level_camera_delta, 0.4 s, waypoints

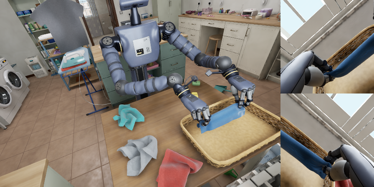R 202 483 388, 18 92 -35, 43 -40 -81, 0, tips 18 45 122, 25 57 126, 7 55 124, -10 43 56, -22 42 51. L 407 481 465, 10 92 -39, -21 40 89, 0, tips 16 -36 126, 28 -50 126, 5 -52 126, -10 -43 56, -22 -42 51. Base. Camera 584, -9 59 80, 99 15 0

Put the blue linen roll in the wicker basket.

R516558460516500507500t500520490i496485494m499489494r500500500l500500500 L517557460518500504500t503465484i492514494m500516491r500500500l501500500
